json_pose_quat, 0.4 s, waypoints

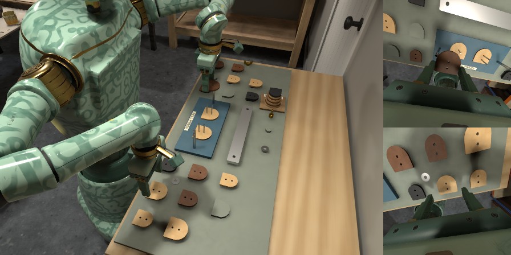R 378 -293 68, 0 0 -100, 0 -100 0, 69. L 425 83 133, -1 1 -100, -1 -100 -1, 56. Base. Camera 613 -673 686, -22 68 -70, 95 31 0
{"right": {"position": [0.378, -0.293, 0.068], "rotation": [0.001, 1.000, -0.001, 0.001], "gripper": 0.069}, "left": {"position": [0.425, 0.083, 0.133], "rotation": [0.004, -1.000, 0.004, 0.004], "gripper": 0.056}, "base": [0.000, 0.000, 0.000]}

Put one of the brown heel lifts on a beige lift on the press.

{"right": {"position": [0.378, -0.293, 0.067], "rotation": [0.000, 1.000, -0.001, 0.001]}, "left": {"position": [0.434, 0.049, 0.100], "rotation": [-0.001, -1.000, 0.000, 0.002], "gripper": 0.046}}
